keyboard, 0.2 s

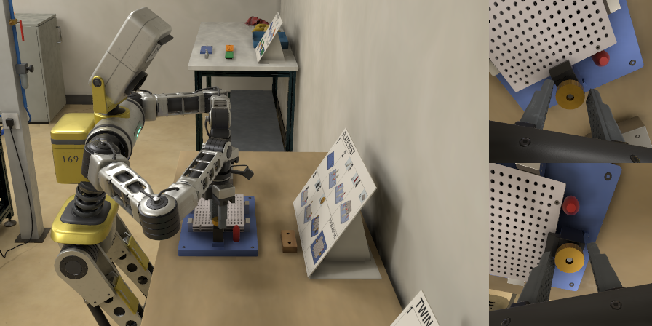R -62 778 1386, 0 100 0, 48 0 -88, 41. L -67 777 1631, 0 100 0, -78 0 63, 41. Base. Camera 869, 1 40 92, 100 -1 0

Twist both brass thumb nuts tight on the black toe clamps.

R> q22 L> q22
